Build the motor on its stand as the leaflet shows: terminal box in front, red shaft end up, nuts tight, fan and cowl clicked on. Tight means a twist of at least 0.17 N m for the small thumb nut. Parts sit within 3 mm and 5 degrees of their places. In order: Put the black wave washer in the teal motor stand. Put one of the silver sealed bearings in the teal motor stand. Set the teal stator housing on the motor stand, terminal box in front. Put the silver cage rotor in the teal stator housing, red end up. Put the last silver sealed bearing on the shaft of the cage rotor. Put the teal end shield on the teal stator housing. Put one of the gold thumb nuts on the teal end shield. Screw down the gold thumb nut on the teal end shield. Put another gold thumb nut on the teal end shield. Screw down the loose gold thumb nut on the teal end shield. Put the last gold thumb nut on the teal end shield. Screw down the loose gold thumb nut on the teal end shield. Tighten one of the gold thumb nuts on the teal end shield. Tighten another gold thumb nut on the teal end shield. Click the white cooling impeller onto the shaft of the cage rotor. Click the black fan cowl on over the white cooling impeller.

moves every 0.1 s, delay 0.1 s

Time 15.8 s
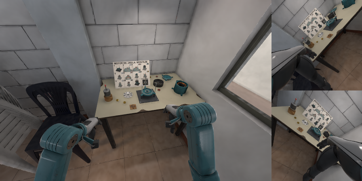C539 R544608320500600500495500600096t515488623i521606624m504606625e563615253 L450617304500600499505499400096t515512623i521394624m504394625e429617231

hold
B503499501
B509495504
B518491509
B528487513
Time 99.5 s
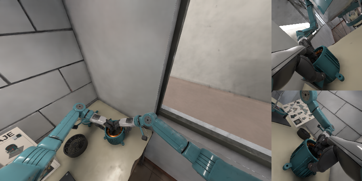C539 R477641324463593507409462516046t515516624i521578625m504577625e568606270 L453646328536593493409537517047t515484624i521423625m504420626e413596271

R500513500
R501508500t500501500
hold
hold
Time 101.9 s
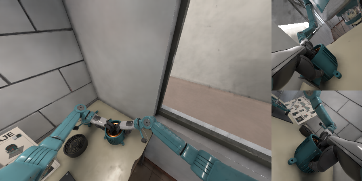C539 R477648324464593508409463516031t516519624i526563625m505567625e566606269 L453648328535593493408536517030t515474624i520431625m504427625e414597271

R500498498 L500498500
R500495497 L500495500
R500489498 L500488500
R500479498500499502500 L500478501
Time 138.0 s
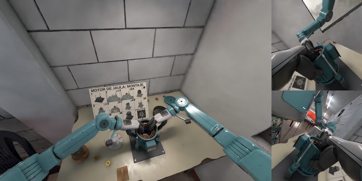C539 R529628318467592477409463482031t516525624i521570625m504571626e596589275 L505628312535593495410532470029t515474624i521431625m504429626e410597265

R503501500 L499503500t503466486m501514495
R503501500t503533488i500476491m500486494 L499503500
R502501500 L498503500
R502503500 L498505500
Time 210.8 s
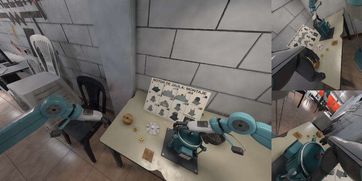C540 R572625305499600504412498547096t515469612i522624612m504625613e632569234 L453613311500600500407500464047t515484625i524422625m506421626e380579255

Re482537492
Re479536494
Re484526496
hold
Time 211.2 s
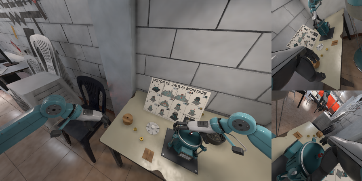C540 R572625305499600504412497547096t515469612i522624612m504625613e624585230 L453613311500600500407500464047t515484625i524422625m506421626e380579255

hold
hold
R500495500
R500489500
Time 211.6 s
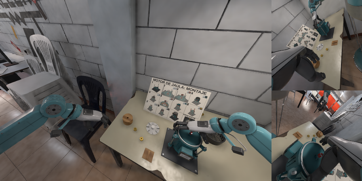C540 R572625305499600504412498547096t515469612i522624612m504625613e622587230 L453613311500600500407500464047t515484625i524422625m506421626e380579255

R500479500
R500472500
R500469500
R500471499
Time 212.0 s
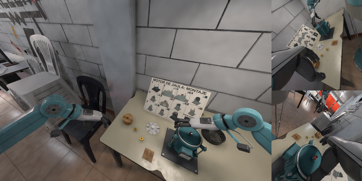C540 R572617305499600504412498547096t515469612i522624612m504625613e624584232 L453613311500600500407500464047t515484625i524422625m506421626e380579255

R500479500
R500487500
R500494500
R500498500
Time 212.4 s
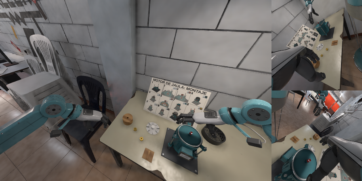C540 R572607305499600504412498547096t515469612i522624612m504625613e627580234 L453613311500600500407500464047t515484625i524422625m506421626e380579255

hold
hold
B500499500
B500492503
B501480508
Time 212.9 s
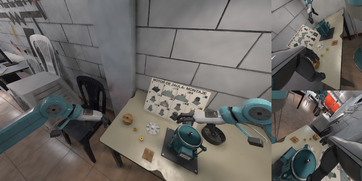C540 R572607305499600504412498547096t515469612i522624612m504625613e627580234 L453613311500600500407500464047t515484625i524422625m506421626e380579255

B501466514
B501454518
B502445521
B502442523
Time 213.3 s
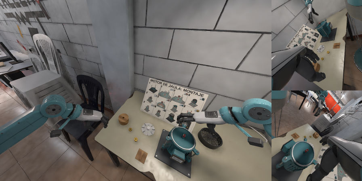C539 R575606305499600504411498545096t515469612i522624612m504625613e628579235 L455611309500600500407500462047t515484625i524422625m506421626e381578253

B502443523
B502447521
B502455518
B501467513
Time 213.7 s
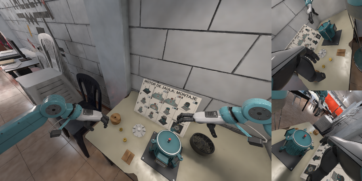C539 R574605306499600504411498545096t515469612i522624612m504625613e627578236 L454611310500600500407500462047t515484625i524422625m506421626e380577254

B501480508
hold
hold
hold
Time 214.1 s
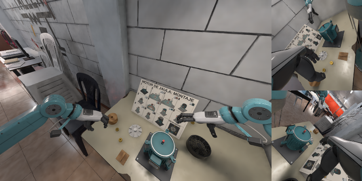C539 R567605307499600504411498546096t515469612i522624612m504625613e622579238 L448611312500600500407500463047t515484625i524422625m506421626e376577256

hold
hold
hold
hold
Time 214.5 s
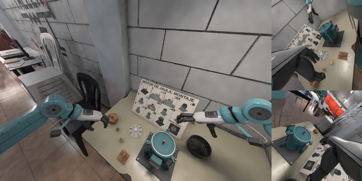C539 R568605307499600504411498546096t515469612i522624612m504625613e623579237 L448611312500600500407500463047t515484625i524422625m506421626e376577256

hold
Rt500501501i499499502m500497501
Rt500505504i497494505m500476504
Rt501511508i495487509m500439492
Rt500516509i495484510m501429470
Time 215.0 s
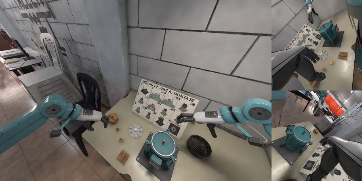C539 R568605307499600504411498546096t515470613i520623614m504617615e623579237 L448611312500600500407500463047t515484625i524422625m506421626e376577256

Rt503514507i497487507m502450463
Rt502509504m502479473
Rt500504502m501495489
Rm501498493
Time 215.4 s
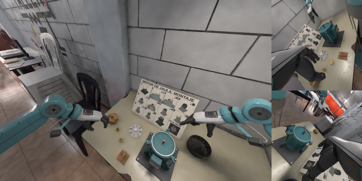C539 R568605307499600504411498546075t517486622i516607623m506546582e623579237 L448611312500600500407500463047t515484625i524422625m506421626e376577256

Rt498502501i499494502m500499495
R503498503500502500500t499507502i499488502
R507495507500504500500t500512501i500484501
R515488516500508500500t500512501
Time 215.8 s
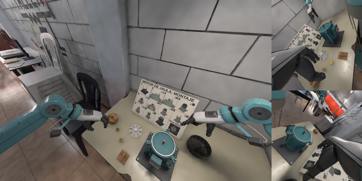C539 R568605308499600504412498547067t515490624i515600625m506544575e623579238 L448611312500600500407500463047t515484625i524422625m506421626e376577256

R523481524499513500500t500511500i500491500
R529477531499517500500t500510500i500489500
R532476534499518500500t500511500i500488500
R534478535500519500500t500510500i500491500
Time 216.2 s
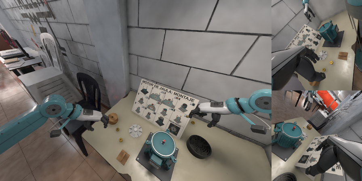C539 R577598317500600503421498561044t515505625i515584626m506544575e625574242 L448611312500600500407500463047t515484625i524422625m506421626e376577256

R534481535500519500500t500510500
R534486536500520500500t500499500i500497500
R533490536500520499500t500508499i501488498m500500498
R532496535500520499500t500501500i500499500m500499500
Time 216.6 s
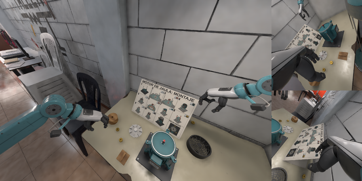C539 R591590332500600501441499581029t515515625i515575626m506544575e626568250 L448611312500600500407500463047t515484625i524422625m506421626e376578256

R532502534500519500500t500504500m500500501
R528510530500518500500m500500501
R523517525500516500500
R517529519500511499500i500501500
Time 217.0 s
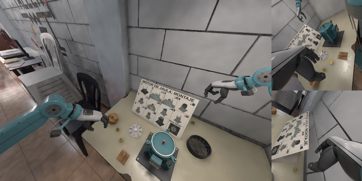C539 R605590346500600500466500594026t515518625i515574626m506543575e624568258 L448611312500600500407500463047t515484625i524422625m506421626e376577256

R512542512
R506552506
R502555502
R500556500
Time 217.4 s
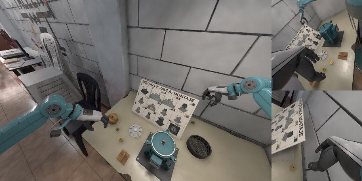C539 R610606352500600499475501597025t515519625i515575626m506544575e620573260 L448611312500600500407500463047t515484625i524422625m506421626e376577256

R500556499
R500555500
R500552500
R500545500
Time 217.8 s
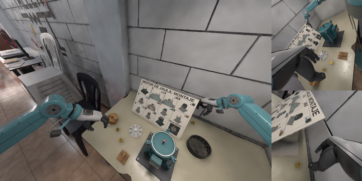C539 R611630352500600500475500597025t515519625i515575626m506544575e616582258 L448611312500600500407500463047t515484625i524422625m506421626e376577256

R500537499
R500525499
R499516500
R499508500
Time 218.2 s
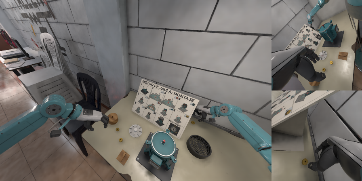C539 R611646352500600500475500597025t515519625i515575626m506544575e611588259 L448611312500600500407500463047t515484625i524422625m506421626e376577256

hold
hold
hold
hold
R500505500
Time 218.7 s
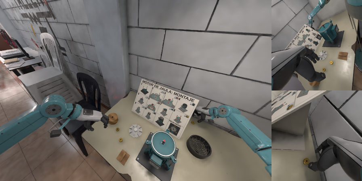C539 R610648352501600500475500597025t515519625i515575626m506544575e611589259 L448611312500600500407500463047t515484625i524422625m506421626e376578256

R500511499
R500518499
R500523498
R499523499
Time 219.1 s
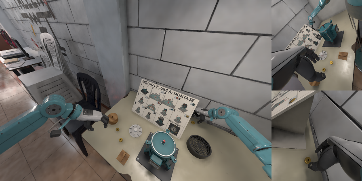C539 R611652351501600500475500597025t515519625i515575626m506544575e609590259 L448611312500600500407500463047t515484625i524422625m506421626e376577256

R500520500
R500514501
R500509500
hold
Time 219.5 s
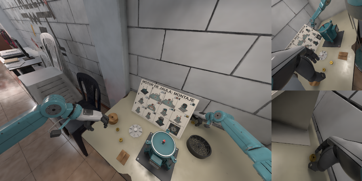C539 R610660351501600500475500597025t515519625i515575626m506544575e606592261 L448611312500600500407500463047t515484625i524422625m506421626e376577256

R500501500
hold
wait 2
Rt500506500i500495500
hold
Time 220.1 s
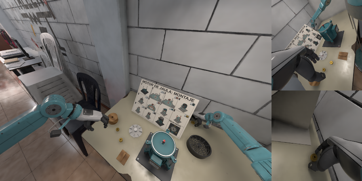C539 R610661351501600500475500597025t515519625i516574626m506544575e605593262 L448611312500600500407500463047t515484625i524422625m506421626e376577256

Rt500506500i500494500
Rt500505500i500494500
Rt500505500i500494500
Rt500505500i500494500
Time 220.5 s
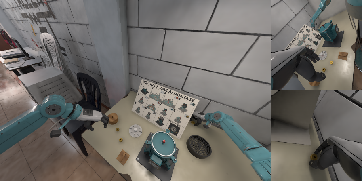C539 R610661351501600500475500597014t516526625i516567626m506543574e605593262 L448611312500600500407500463047t515484625i524422625m506421626e376577256

Rt500505500i500494500
Rt500501499i500497499
Rt500505498i501494498m500500499
Rt500509497i501490497m500500497
Rt500512497i501490497
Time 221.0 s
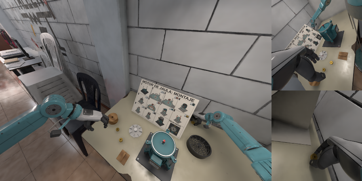C539 R610661351501600500475500597010t516528624i516564625m506544574e605593262 L448611312500600500407500463047t515484625i524422625m506421626e376577256

Ri501490497m500500497
Rt501511497m500500497
Rm500500497
Rm500500497
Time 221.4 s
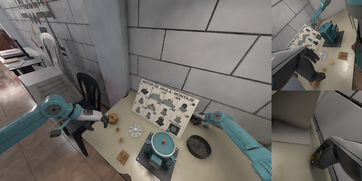C539 R610661351501600500475500597009t515529624i515563625m506544570e605593262 L448611312500600500407500463047t515484625i524422625m506421626e376577256

hold
Rm500500497
R500499500 L499500500
R500495500m500500497 L494500501500496500500
R500489499 L487500503500492500500
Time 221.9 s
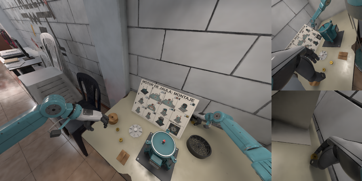C539 R610661351501600500475500597009t515529624i515563625m506544566e605593261 L448611313500600500407500463047t515484625i524422625m506421626e376577256

R500481496m500501497 L479500505500487500500
R501473492500500501500 L472500507500483500500
R503468479500499501500 L469500508500481500500
R504466467500497500500 L468500508500481500500
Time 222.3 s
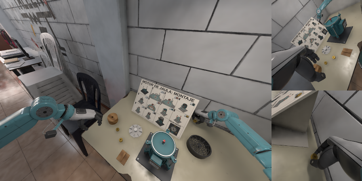C539 R611652349500600500475500597010t515529624i515563625m506545563e609591258 L438611315500600500417500444047t515484625i524422625m506421626e372574251

R503465459500496500500 L468500508500481500500
R500464458500496501500 L468500508500481501500
R492463460499496501500 L468500509500481501500
R484462464499495501500e517470467 L468500509500481500500
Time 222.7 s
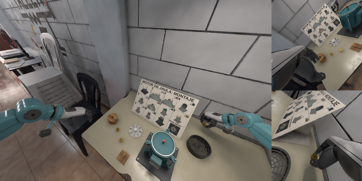C539 R611637332501600501470499595010t515529624i515563625m506545563e622580240 L425611319500600500436499423047t515484625i524422625m506421626e367568243

R474463469499494501500 L470500508500482500500
R467464474500494500500 L472500507500484501500
R463465479500494500500 L479500505500488501500
R460466482499493501500 L487500503500492500500
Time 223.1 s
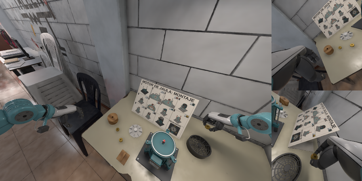C539 R600621319501600501463499593010t515529624i515563625m506545563e627571228 L413611322500600499457499410047t515484625i524422625m506421626e365562239

R456469484499493501500 L494499502501496500500
R454472486499493500500
R450477491500494500500
R449483496500494501500
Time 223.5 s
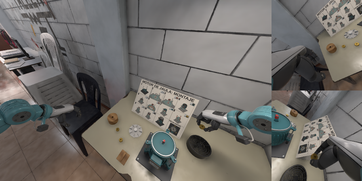C539 R581609313501600500453500589010t515529624i515563625m506545563e628568229 L410611322500600500461500408047t515484625i524422625m506421626e364560238

R458490499500495501500
R470496501
R476499502500498501500
R476499502500498501500
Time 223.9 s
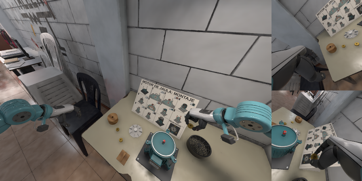C539 R565605312501600500449500586010t515529624i515563625m506545563e631557241 L410611322500600500461500408047t515484625i524422625m506421626e364560238

R468499503500497501500
R455499505500495501500
R445498506500494500500
R442498506500495500500
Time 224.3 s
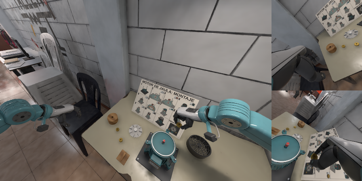C539 R548605314500600500444500583010t515529624i515563625m506545563e623575252 L410611322500600500461500408047t515484625i524422625m506421626e364560238

R443498506500495500500
R444498505500494500500
R445498505500494500500
R446499505501495501500
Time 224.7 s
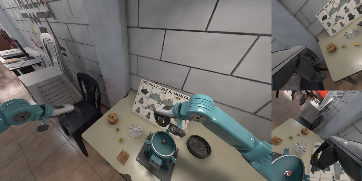C539 R524604316500600500437500578010t515529624i515563625m506545563e602589271 L410611322500600500461500408047t515484625i524422625m506421626e364560238

R451499505501496501500
R458499504500496500500
R468499503500497500500
R479500502
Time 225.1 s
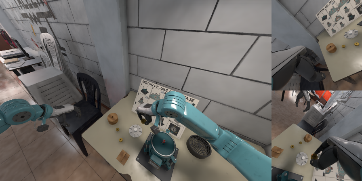C539 R505604318501600500433501574010t515529624i515563625m506545563e584592283 L410611322500600500461500408047t515484625i524422625m506421626e364560238

R489500501500499501500
hold
hold
hold
B500501497
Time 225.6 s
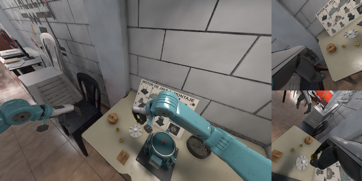C539 R501604318500600500432500573010t515529624i515563625m506545563e578592285 L410611322500600500461500408047t515484625i524422625m506421626e364560238

B499503490
B498506479
B497508468
B496511458
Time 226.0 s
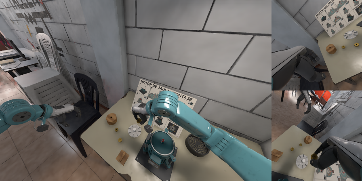C539 R501604318500600500433500574010t515529624i515563625m506545563e579592284 L411611323500600500460500408047t515484625i524422625m506421626e364560239

B496513449
B495515441
B494517434
B494519429
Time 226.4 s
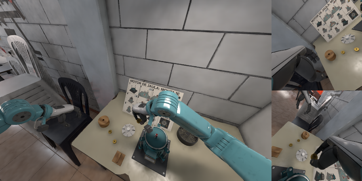C539 R503604318500600500434500575010t515529624i515563625m506545563e580593283 L412611324500600500459500409047t515484625i524422625m506421626e364561241

B494519426
B494520424
B494520423
B494520424
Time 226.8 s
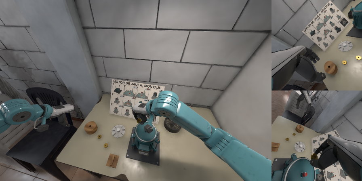C538 R507602320500600500435500576010t515529624i515563625m506545563e584591284 L417609328500600500458500409047t515484625i524422625m506421626e368559245

B495519427
B495517432
R500500500500500499500t502510498i502489497 B495516438
B495514445
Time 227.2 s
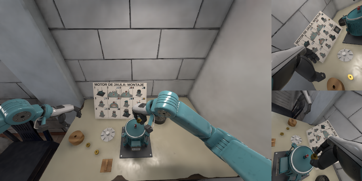C539 R508604317500600500435500576010t515529624i515563625m506545563e585593281 L418611325500600500458500409047t515484625i524422625m506421626e368561242

B496512453
B497510462
B498507473
B498504484
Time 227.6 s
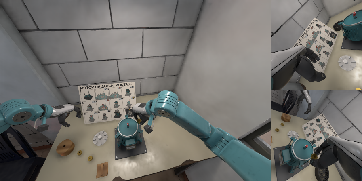C539 R505605317500600500433500574010t516529624i516563625m506545563e582593283 L414612322500600500460500408047t515484625i524422625m506421626e367561238

hold
hold
hold
hold
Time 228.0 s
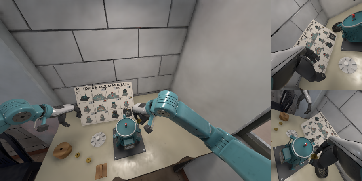C539 R504605317500600500432500573010t516529624i516563625m506545563e581593284 L413612321500600500461500408047t515484625i524422625m506421626e367561237

hold
hold
R497500499
R492500497
R484500495
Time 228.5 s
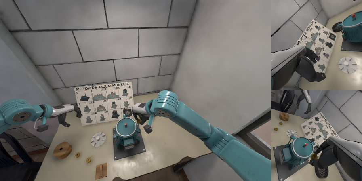C539 R503605317500600500432500573010t516529624i516563625m506545563e581593284 L413612321500600500461500408047t515484625i524422625m506421626e367561237

R477501492
R469501489
R463501486e470496510
R458501485e472486517
